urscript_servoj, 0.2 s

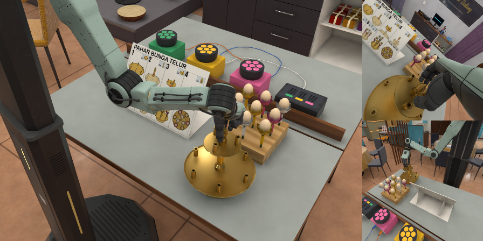R joints 74 24 87 40 -110 -81, 332 -454 255, 0 0 -100, 94 35 0, 46, tips 20 24 149, 31 88 150, 9 89 150, -13 48 80. Torso joints 837. Base. Camera -371 -978 1060, 52 54 -66, 72 -69 0
servoj([1.2995, 0.4222, 1.5211, 0.6918, -1.9126, -1.4092])
rq_move(154)
set_thumb([0.020, 0.024, 0.149])
set_index([0.031, 0.088, 0.150])
set_middle([0.009, 0.089, 0.150])
set_ring([-0.013, 0.048, 0.080])
set_torso([0.837])
set_base([0.000, 0.000, 0.0000])

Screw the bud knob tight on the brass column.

servoj([1.2979, 0.4282, 1.5099, 0.6923, -1.9191, -1.4143])
rq_move(153)
set_thumb([0.020, 0.023, 0.149])
set_base([0.000, 0.000, -0.0001])
